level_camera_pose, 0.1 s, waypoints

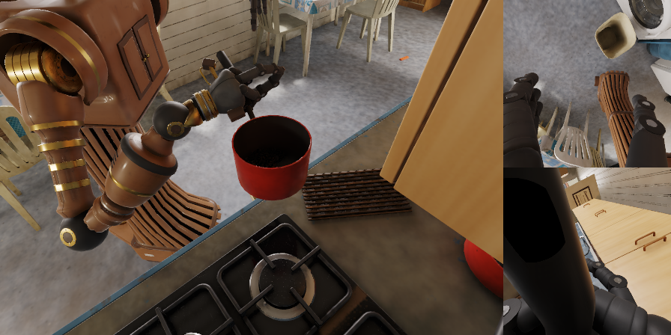R 29 304 530, 90 -15 41, 1 -93 -37, 0, tips 0 -8 142, 23 -39 40, 0 -1 148, -23 -39 36. L -10 406 1102, 0 100 0, -14 0 -99, 126, tips 0 76 145, 23 -74 147, 0 -74 147, -23 -74 147. Camera 1577, -5 75 66, 100 7 0
R507576382590485541501407463000t500500500i500500500m500500500r500500500 L498602525500600500486500401126t500500500i500500500m500500500r500500500

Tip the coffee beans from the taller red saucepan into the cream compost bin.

R505574395576483563516411457000t500522491i500550481m500494372r500550481 L497601526
